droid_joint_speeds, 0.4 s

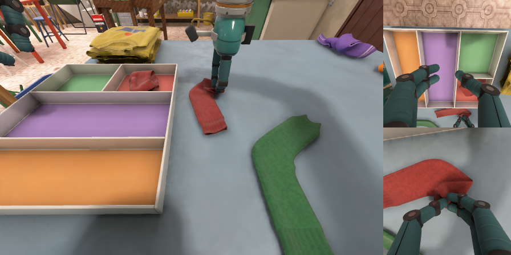R joints 92 36 -94 81 -88 68 -112, 500 -71 16, 2 0 -100, 100 -7 2, 0, tips 0 -8 143, 12 7 143, -12 6 144. L joints 122 75 -123 116 -74 60 50, 409 272 139, 1 0 -100, 100 -3 1, 30, tips 0 24 146, 12 -23 147, -12 -22 147. Torso joints 481. Base. Head 0 49. Camera 186 0 213, 66 0 -75, 0 -100 0

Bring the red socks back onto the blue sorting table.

[0.02, 0.04, 0.04, -0.01, 0.07, 0.04, 0.09, 1.00, 0.000, 0.000, 0.000, 0.000, -0.003, 0.001, 0.000, 0.000, 0.000, 0.00, 0.00, 0.00, 0.00, 0.00, 0.00, 0.00, 0.76, 0.000, 0.000, 0.000, 0.000, 0.000, 0.000, 0.000, 0.000, 0.000, 0.000, 0.000, 0.000, 0.000, 0.00, 0.00]
